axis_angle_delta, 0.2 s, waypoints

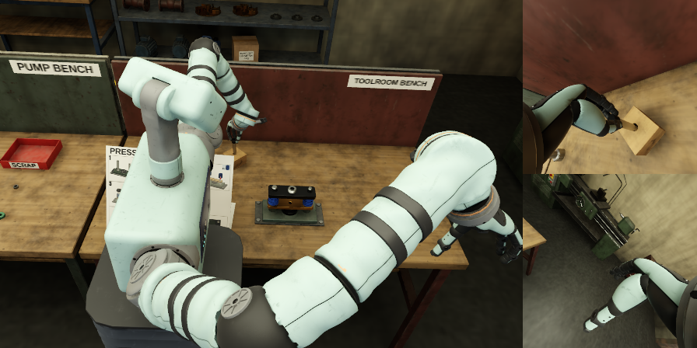R 507 -240 616, 0 0 -100, 100 0 0, 81, tips 13 -10 103, 18 89 104, 3 90 105. L 109 669 122, 0 1 -100, 58 -82 -1, 10, tips 13 -28 104, 18 -48 105, 3 -52 106. Base. Camera 176 -603 1083, 3 74 -67, 100 0 4

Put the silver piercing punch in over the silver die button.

right position: 0.0 0.0 0.0
left position: 0.1 0.0 1.0; rotation: -0.79 0.54 0.28 0.1; gripper: 0.0; thumb: 0.1 -1.4 -0.4; index: -0.1 0.8 -0.3; middle: 0.1 0.6 -0.2
base: 0.0 0.0 0.0
